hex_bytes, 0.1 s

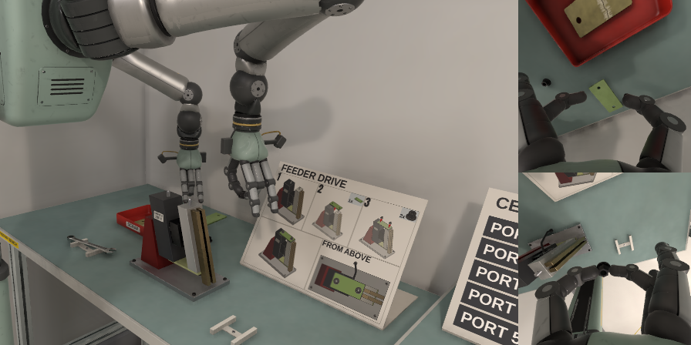R -15 334 955, 0 100 0, 58 0 -81, 14, tips 0 -18 130, 23 79 145, 0 14 131, -23 78 145. L -198 495 1428, 0 100 0, -28 0 96, 48, tips 0 34 129, 23 -103 129, 0 -32 131, -23 -101 131. Base. Camera 598, 2 28 96, 100 -6 0

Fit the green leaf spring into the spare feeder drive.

800800800800800800FFF80080080080080080080080080080080080079E80281380580672A9D7800800800800800800800800800800800800800800800
